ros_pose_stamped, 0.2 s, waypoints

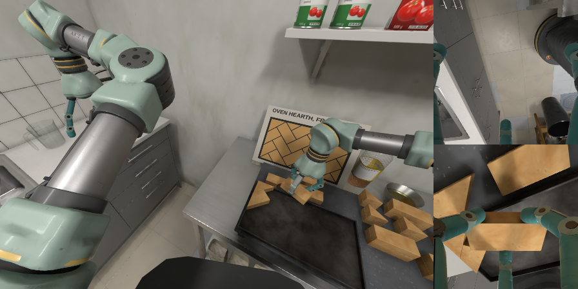R 513 -244 136, -4 5 -100, -97 -26 3, 57, tips 0 -36 146, 28 12 145, -37 21 147. L 485 434 379, 0 0 -100, 0 -100 0, 142, tips 0 82 147, 71 -41 147, -71 -41 147. Base. Camera 113 11 631, 77 11 -63, 14 -99 0
right_pose: {position: {x: 0.5127, y: -0.2442, z: 0.1360}, orientation: {x: -0.793, y: 0.609, z: 0.032, w: 0.005}}
right_gripper: {position: 0.0566}
right_thumb: {thumb_x: 0.0000, thumb_y: -0.0363, thumb_z: 0.1458}
right_index: {index_x: 0.0281, index_y: 0.0125, index_z: 0.1452}
right_middle: {middle_x: -0.0366, middle_y: 0.0206, middle_z: 0.1466}
left_pose: {position: {x: 0.4853, y: 0.4336, z: 0.3793}, orientation: {x: -1.000, y: 0.000, z: 0.001, w: 0.000}}
left_gripper: {position: 0.1421}
left_thumb: {thumb_x: 0.0000, thumb_y: 0.0820, thumb_z: 0.1466}
left_index: {index_x: 0.0711, index_y: -0.0410, index_z: 0.1465}
left_middle: {middle_x: -0.0711, middle_y: -0.0411, middle_z: 0.1465}
base: {forward: 0.0000, left: 0.0000, turn_left: 0.000}

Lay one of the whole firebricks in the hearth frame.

right_pose: {position: {x: 0.4970, y: -0.2096, z: 0.1366}, orientation: {x: -0.725, y: 0.688, z: 0.035, w: 0.011}}
right_gripper: {position: 0.0422}
right_thumb: {thumb_x: 0.0000, thumb_y: -0.0314, thumb_z: 0.1447}
right_index: {index_x: 0.0193, index_y: 0.0133, index_z: 0.1432}
right_middle: {middle_x: -0.0224, middle_y: 0.0119, middle_z: 0.1427}
left_pose: {position: {x: 0.4852, y: 0.4338, z: 0.3793}, orientation: {x: -1.000, y: 0.000, z: 0.001, w: 0.000}}
base: {forward: 0.0000, left: 0.0001, turn_left: 0.000}
